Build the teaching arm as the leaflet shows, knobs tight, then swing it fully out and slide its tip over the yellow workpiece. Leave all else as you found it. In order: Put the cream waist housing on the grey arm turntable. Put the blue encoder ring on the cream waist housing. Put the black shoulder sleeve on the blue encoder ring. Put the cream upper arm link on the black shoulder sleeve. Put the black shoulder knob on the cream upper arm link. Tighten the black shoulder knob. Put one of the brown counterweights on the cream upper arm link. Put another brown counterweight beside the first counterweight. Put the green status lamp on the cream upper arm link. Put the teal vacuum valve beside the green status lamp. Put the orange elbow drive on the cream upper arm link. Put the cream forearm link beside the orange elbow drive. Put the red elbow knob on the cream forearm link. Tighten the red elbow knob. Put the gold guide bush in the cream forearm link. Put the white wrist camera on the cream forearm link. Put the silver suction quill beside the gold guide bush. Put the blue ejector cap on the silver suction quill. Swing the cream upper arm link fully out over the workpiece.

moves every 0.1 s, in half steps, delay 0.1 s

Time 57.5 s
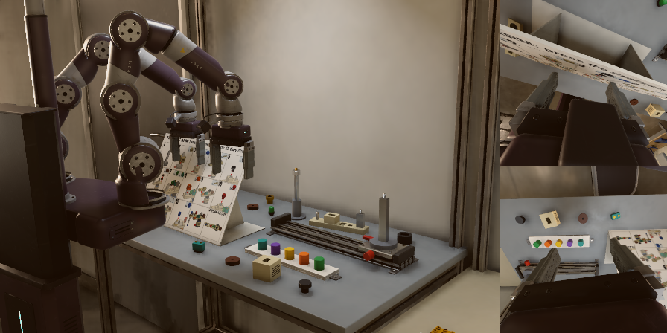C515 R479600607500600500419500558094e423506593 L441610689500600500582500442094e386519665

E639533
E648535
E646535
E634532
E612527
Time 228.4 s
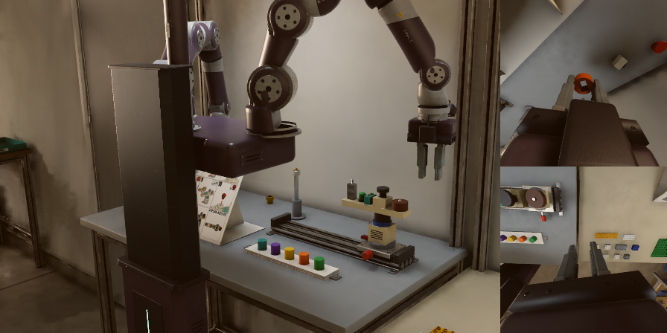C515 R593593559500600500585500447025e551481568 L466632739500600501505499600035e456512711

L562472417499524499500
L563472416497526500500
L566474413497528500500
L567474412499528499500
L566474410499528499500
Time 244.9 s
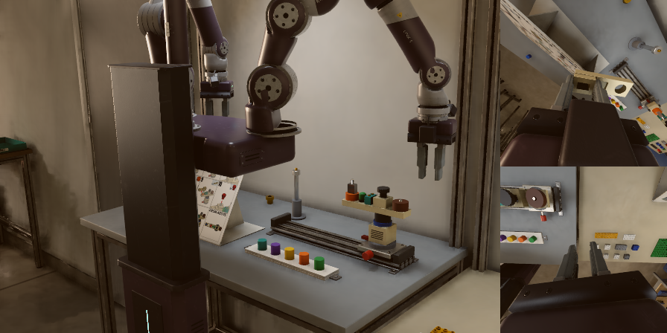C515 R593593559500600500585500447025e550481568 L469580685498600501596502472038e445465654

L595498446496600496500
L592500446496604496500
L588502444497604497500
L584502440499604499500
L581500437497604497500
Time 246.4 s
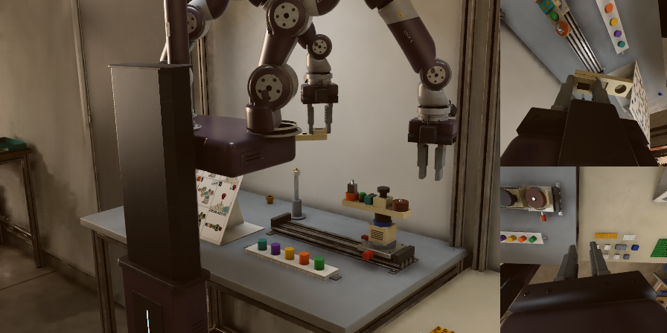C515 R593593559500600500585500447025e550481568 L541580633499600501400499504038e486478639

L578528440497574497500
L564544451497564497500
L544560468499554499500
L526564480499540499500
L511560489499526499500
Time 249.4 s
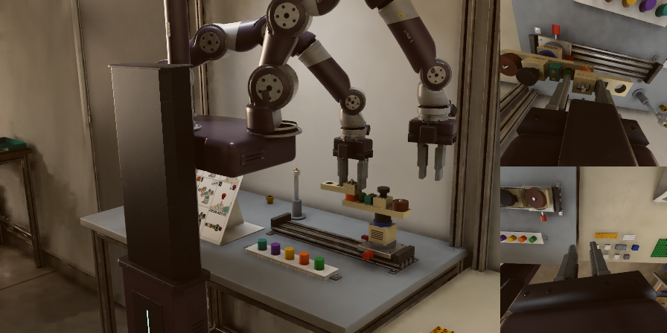C515 R593593559500600500585500447025e550481568 L559614618500600500427500568049e509510629

L497468506500498500500
L491442514499494499500
L470448541499486499500
L447470569499480499500
L438492583499476499500
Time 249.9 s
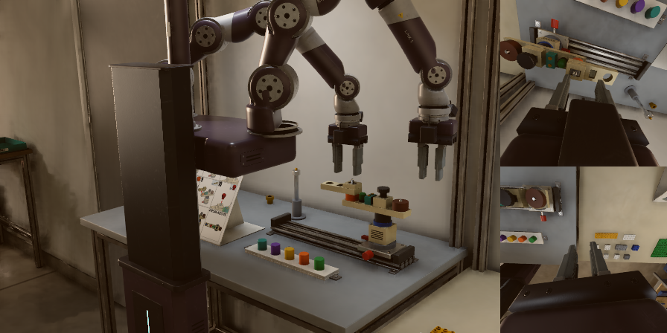C515 R593593559500600500585500447025e550481568 L555605625501600500422501563049e505501632

L437508587499472499500
L438518589500470500500
L440520590500468500500
L437520590500466497500
L434520590500464497500
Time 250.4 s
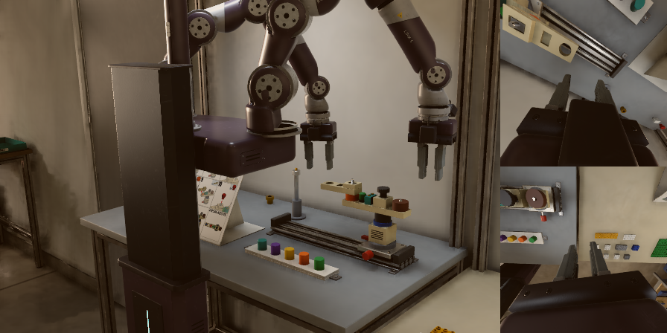C515 R593593559500600500585500447025e550481568 L539608649504600498408504539049e498493646

L431522590500462497500
L433522591500462497500
L435520591501460499500
L437520590501458499500
L437518587503456497500
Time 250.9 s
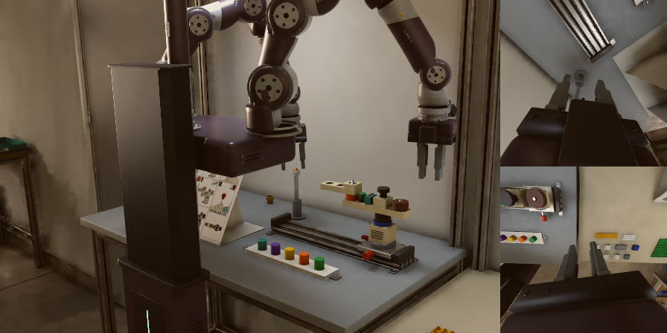C515 R593593559500600500585500447025e550481568 L522614674507600499400507503049e492493662

L437516584503456497500
L436516583501456496500
L434516584503454497504
L436516588503454497500
L437520590504454496497
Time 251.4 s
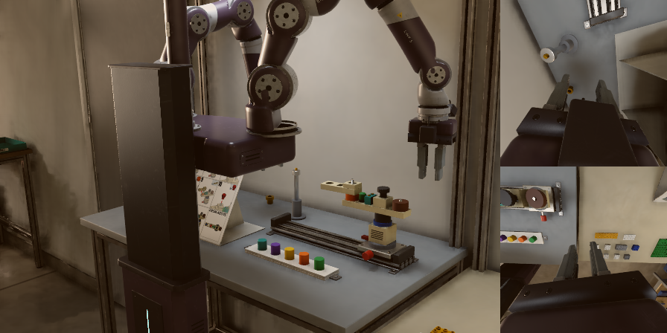C515 R593593559500600500585500447025e550481568 L505619697510599503408510461053e483495678

L435520591506454497500
L437518590504456499500
L435520591504456499500
L431522593504454499500
L433524594506456497500
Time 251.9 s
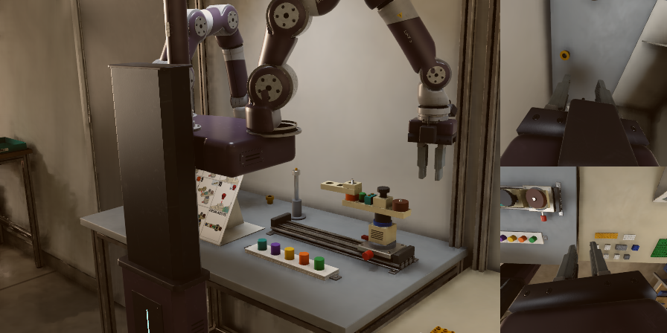C515 R593593559500600500585500447025e550481568 L489624722510599510433514427050e471501694

L435524594506456497500
L436524588506458500500
L434524584506460500500
L434522584506460500500
L433520586506460500500
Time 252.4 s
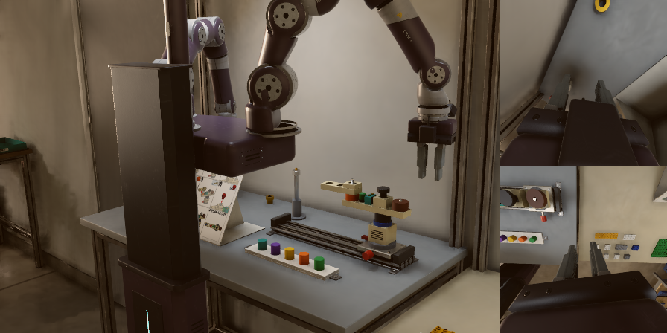C515 R593593559500600500585500447025e550481568 L472631747506598516467517407050e461510709

L431520587506464500500
L433520588506466500500
L434520590504468501500
L436522588504470501500
L441526583506474500500
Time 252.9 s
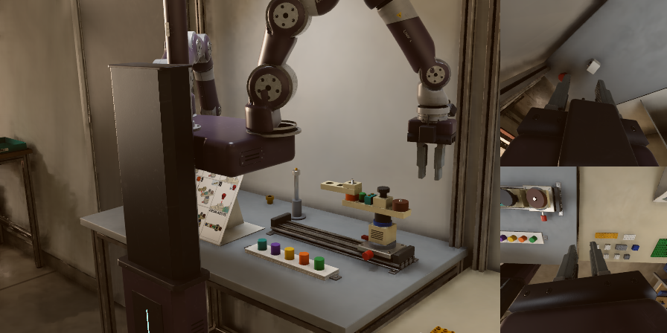C515 R593593559500600500585500447025e550481568 L455637771500598520498520402050e450522718

L447530577504478501500
L457534559504482501500e479572518
Re497502500 L469536539504486501500e486562514
Re504498501 L484536521503492500500
L494532508503496500500
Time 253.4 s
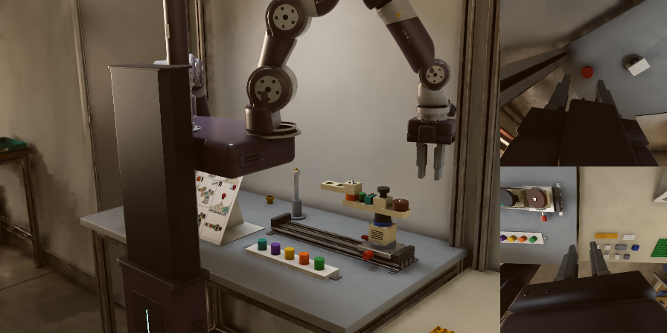C515 R593593559500600500585500447025e550481568 L443646787497598521515521404050e443542723

L500520503
hold
hold
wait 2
L499498499
hold
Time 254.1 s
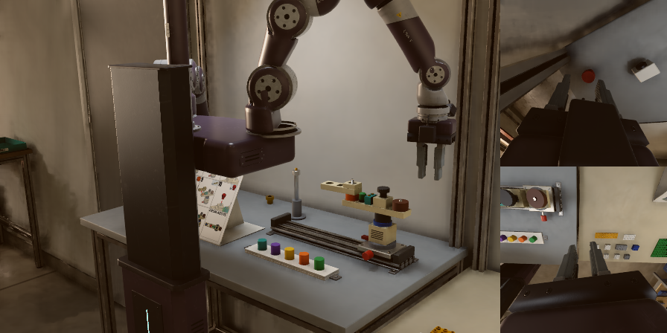C515 R593593559500600500585500447025e550481567 L443650788496597522516522404050e442548722

L500498497
hold
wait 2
L504508496500466500497
L507520493500438500500
L504530493500456500500
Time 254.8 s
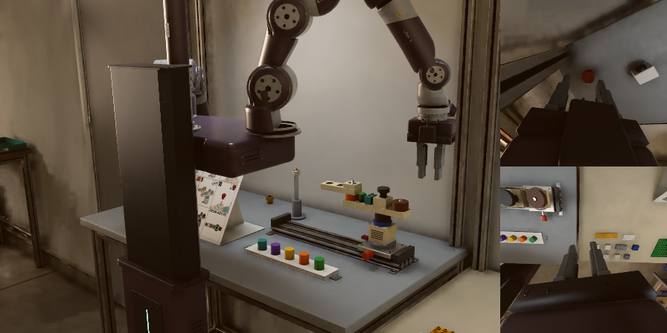C515 R593593559500600500585500447025e550481567 L444651787494597522526522406048e444549722

L501532496
L499520499
L499506499500500500460
L499500499500500500460
L499498499503500500490
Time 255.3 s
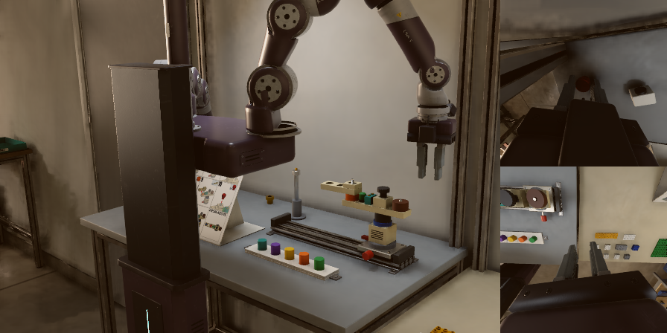C515 R593593559500600500585500447025e550481567 L445657787490598519544522413027e445558721

L499498499503500500490
L499498499500500500490
L499496499
L499492499
L499474499
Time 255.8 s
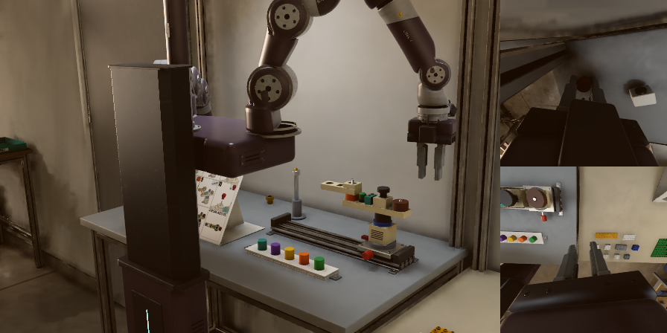C515 R593593559500600500585500447025e550481568 L445657787490597520544522413027e445558721

L497458500
L499456499
L499466496
L499480496
hold
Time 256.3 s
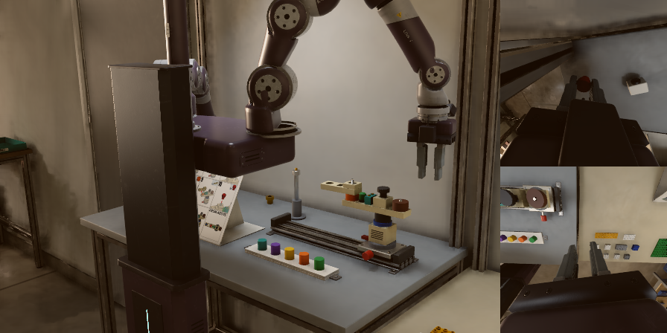C515 R593593559500600500585500447025e550481567 L444649787490597520544523413027e445547722

hold
hold
L510472482500496500500
L523446463500490500500
L537442441499484499500
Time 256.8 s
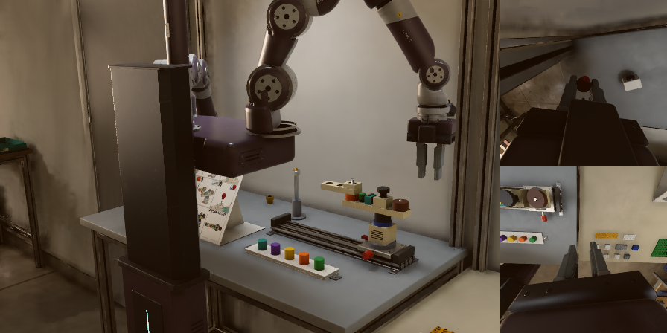C515 R593592559500600500585500447025e550481567 L446644785489597520546523414027e446543722

L552454421497478500500
L560464413497476500500
L562470411497474500500
L559474411496472499500
L556474411497470497500
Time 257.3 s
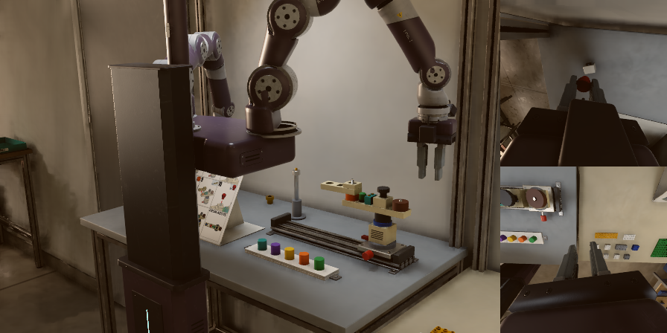C515 R593593559500600500585500447025e550481568 L461633763485597517564523426027e457521717

L555472410499468499500
L555470410497468500500
L556472411496466499500
L560476410497464497500
L560476407497462497500
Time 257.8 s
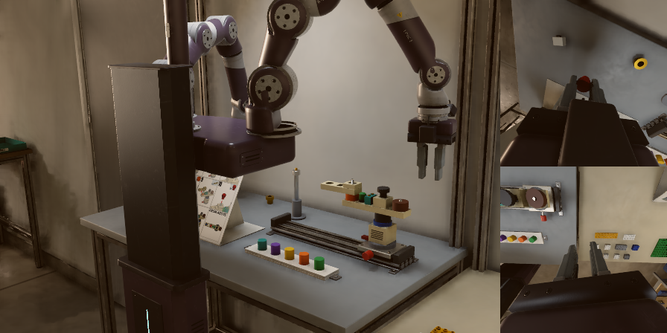C515 R593593559500600500585500447025e550481568 L477626739482598512584521449027e470509706

L559474406497462497500
L556472406497462497500
L553472406497462497500
L556470406497460497500
L559468406497460497500
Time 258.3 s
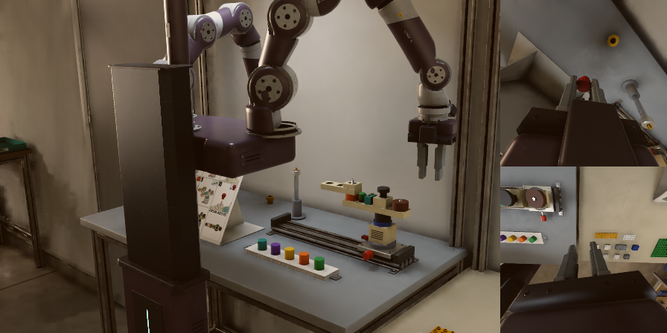C515 R593593559500600500585500447025e550481568 L493619714481598505596520482027e482500691

L560472407496460499500
L560476410496460499500
L560478410499460499500
L559480409499460499500
L562474409497460497500
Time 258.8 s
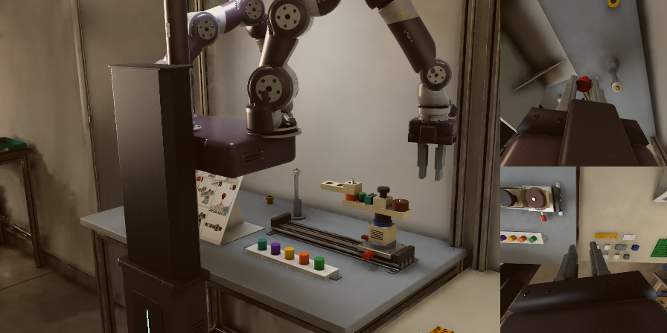C515 R593593559500600500585500447025e550481568 L510612689481598498596519519027e491495675

L562470409499462496500
L560474410499462496500
L557478413497462497500
L556478414499464499500
L557476413499466499500
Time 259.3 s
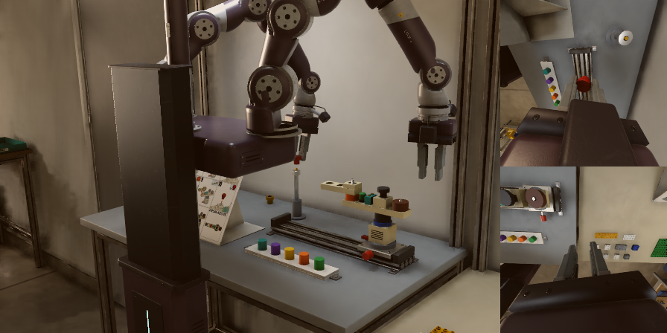C515 R593593559500600500585500447025e550481568 L527605665485598492584517552027e496492660

L557474413499466499500
L556472411500468497500
L560472413500470497500
L564470414497472497500
L563472419497474497500
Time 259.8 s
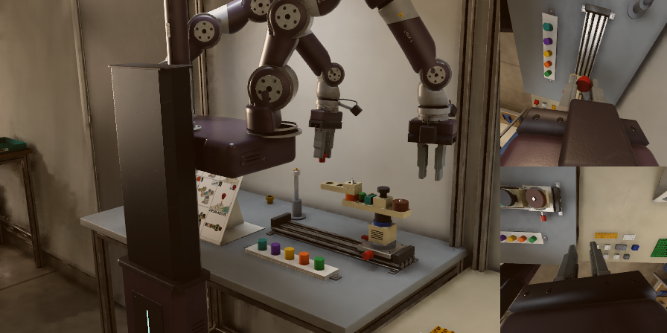C515 R593593559500600500585500447025e550481568 L544598641489599489564516575027e500493647

L559476420499476499500
L552484424500480497500
L544498434500484497500
L532518452499488499500
L517534472499492499500
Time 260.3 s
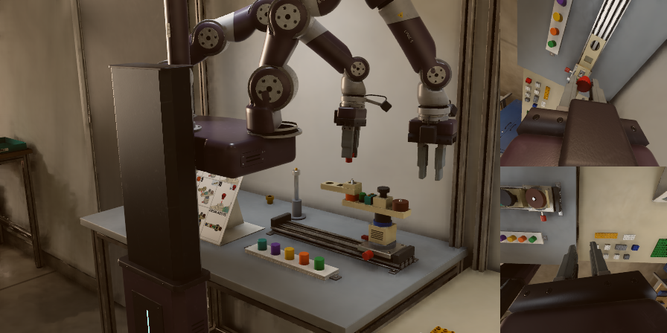C515 R593593559500600500585500447025e550481568 L559595622491599487549516586027e505499636

L504534484
L497524491
L496512496
hold
hold
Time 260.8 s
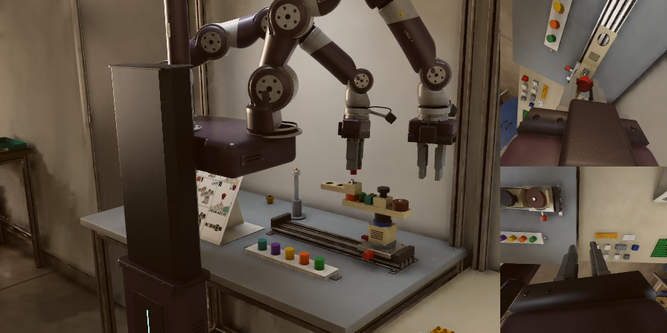C515 R593593559500600500585500447025e550481568 L560602619492599486547516587027e508505634

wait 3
L496498501
hold
L494498500
hold
hold
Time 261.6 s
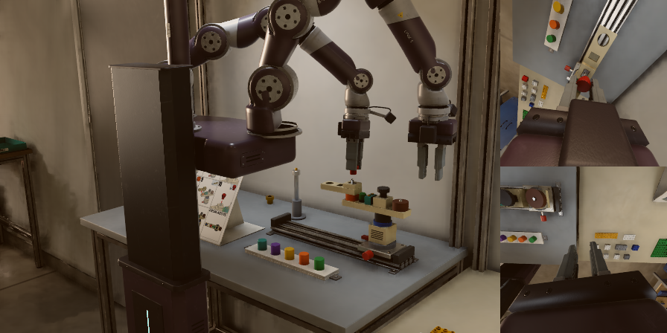C515 R593593559500600500585500447025e550481568 L560602619492599486547516587027e508505634

hold
L493506499
L490512496
L492514494
L494514497
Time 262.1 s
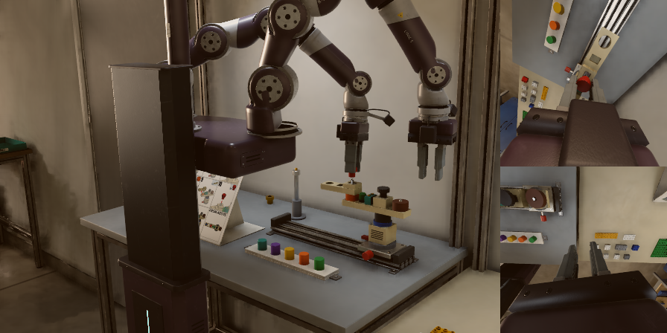C515 R593593559500600500585500447025e550481568 L559604618492599486547516587027e508505634

L497514500
L497514500
hold
hold
hold
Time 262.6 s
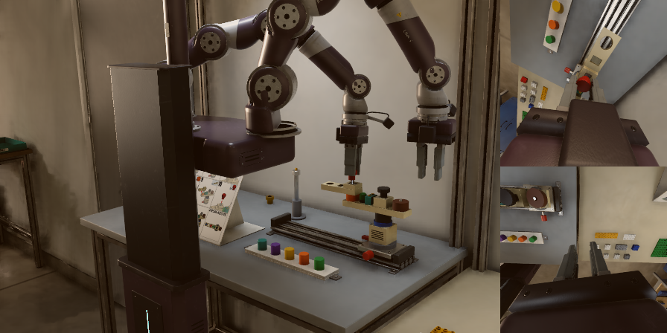C515 R592593559500600500585500447025e550481568 L559605618493599486547515587027e509506633

L496504501
L494496503
L496494504
L499496504
L499500501
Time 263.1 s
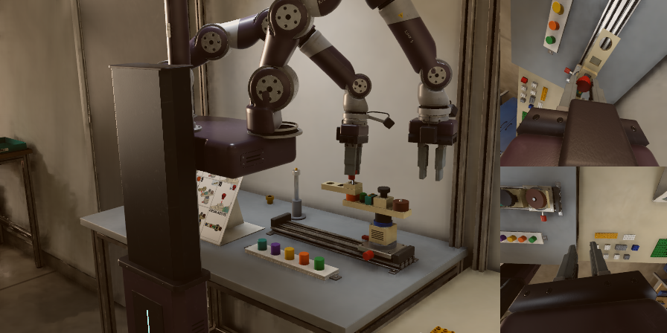C515 R593593559500600500585500447025e550481568 L559605618492599486547516587027e508506634

L499504499
L499506499
L497510500
L496512501
L496514501
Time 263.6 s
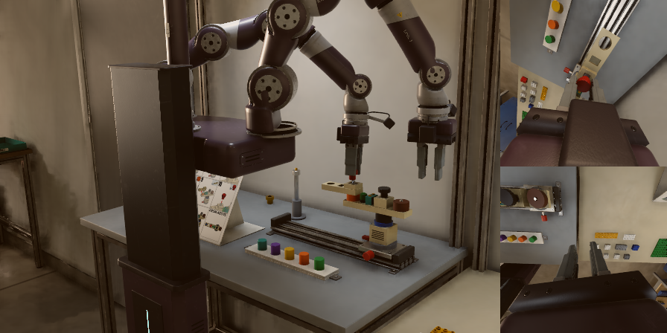C515 R593593559500600500585500447025e550481568 L559605618493599486547516587027e509507634

hold
L493514501
hold
hold
L496508499
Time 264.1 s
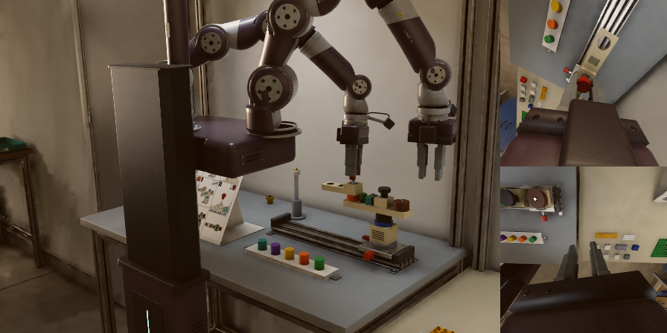C515 R593593559500600500585500447025e550481568 L559606619493599486547515587026e509507634

L497504497
L499504496
L501504493
L501504496
L499506499
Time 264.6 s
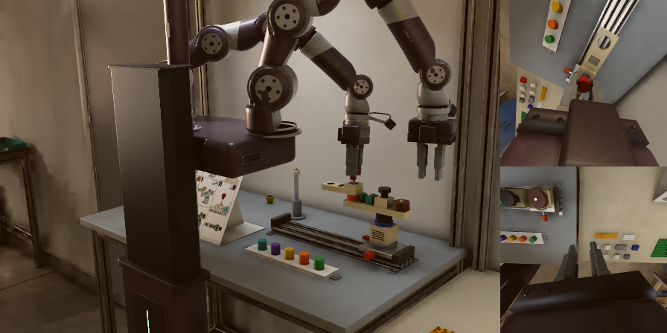C515 R593593559500600500585500447025e550481568 L560606618492599487547516587026e509508633

L494500503
L491498503
L490498498
hold
L494500497
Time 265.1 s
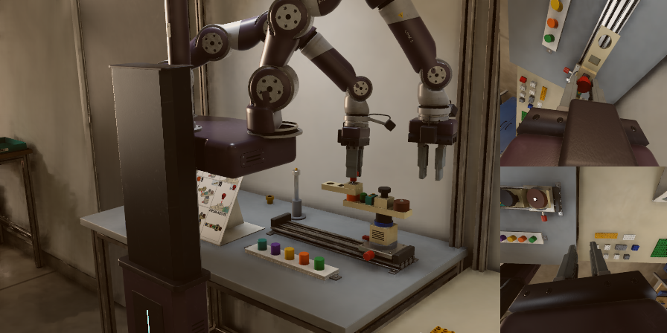C515 R593593559500600500585500447025e550480568 L560607618493599486547515587026e509507633

L496500496
L496500499
L497502503
hold
L496504501
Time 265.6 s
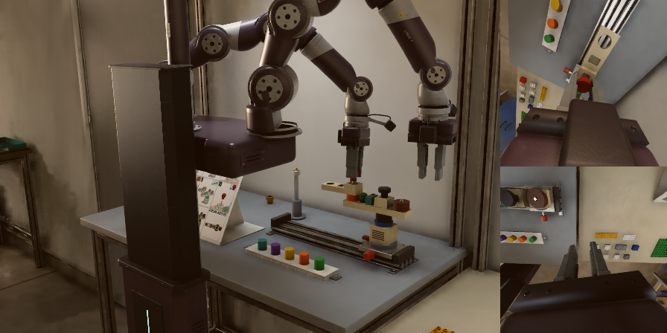C515 R593593559500600500585500447025e550480568 L560607618493599486547516587026e509508633

hold
hold
L494504500500548500500
L496504499500592500500
L494504500500576500500
L494504500500542500500
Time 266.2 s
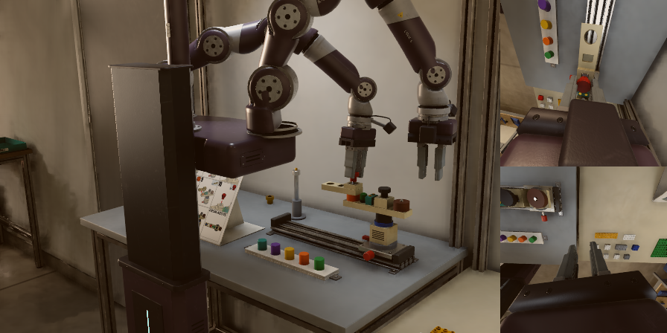C515 R593593559500600500585500447025e550481568 L560607618488599491578515560026e510510632

L494504500500528500500
L493504499499524499500
L492504500499514499500
hold
hold
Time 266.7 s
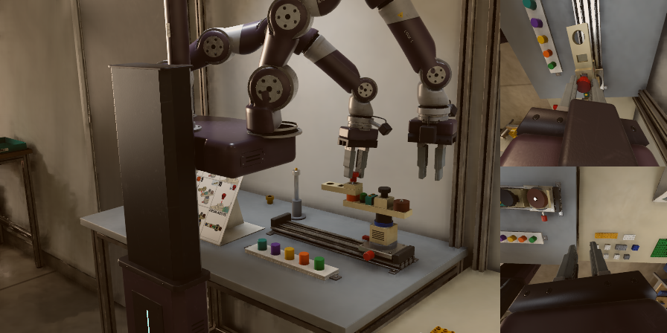C515 R593593559500600500585500447025e550481568 L560607618488599493589514543026e510510631

hold
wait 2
L493504501500500503515
L493504501500500503508
hold
L497498500
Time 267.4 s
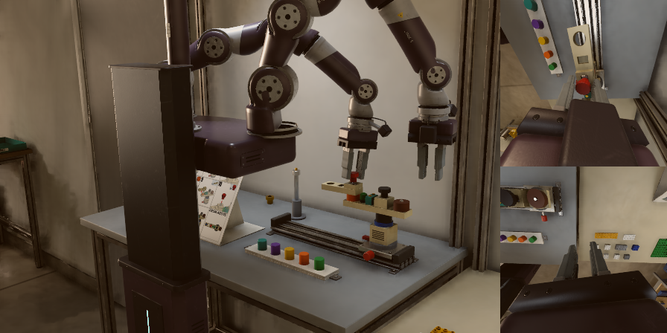C515 R593593559500600500585500447025e550481568 L559608618487599493589515543034e511511631

L496498499501498499500
L493498496501492499500
L493498496500490500466
hold
L494498500500498500500
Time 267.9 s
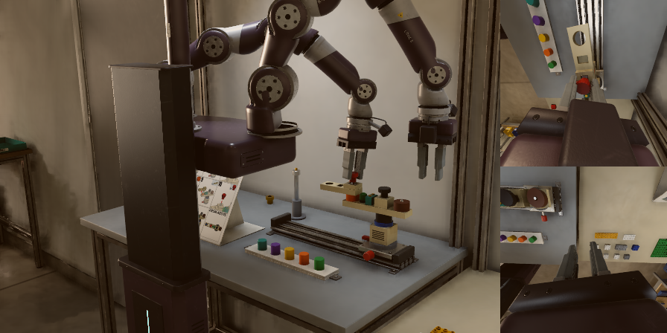C515 R593593559500600500585500447025e550481568 L559608617487599493587514547027e510510631

hold
L494498500500508500500
L494498500500526500500
L494498500499542501500
L493498501499544501500
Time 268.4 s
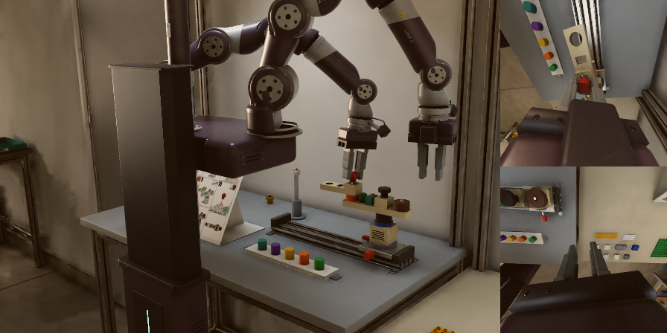C515 R593593559500600500585500447025e550480568 L559608617487599495592514536027e510511630

L490500501500528500500
hold
L492498500499502501500
hold
hold
L493498501499500501515
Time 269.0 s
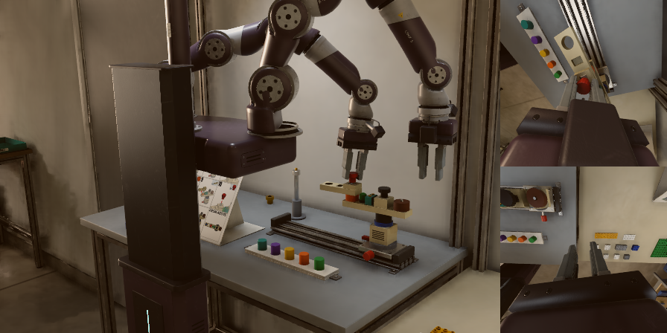C515 R593593559500600500585500447025e550480568 L559608617486599497597514519027e511510630

L493498501499500501511
hold
hold
L497498500501496499500
L497496500504474490500
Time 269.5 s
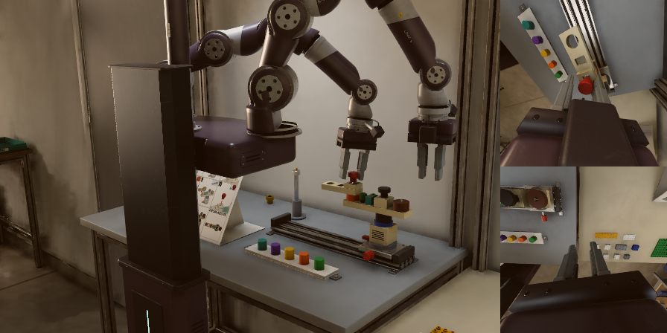C515 R593593559500600500585500447025e550480568 L558608617486599496597515519038e511510630

L497492500507450485500
L497492500510432485500
L497494500510422487500
L497496500506418494500
L497498500501424499462
